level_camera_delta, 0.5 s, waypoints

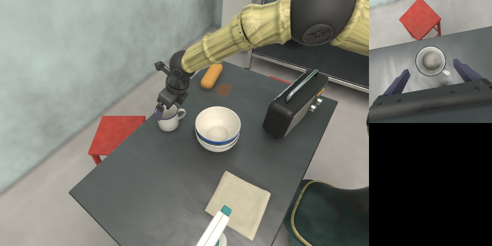R -100 553 532, -31 93 22, 57 0 82, 110. Camera 668, -6 77 63, 100 8 0

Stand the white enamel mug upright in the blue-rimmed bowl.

R485552514500500500500
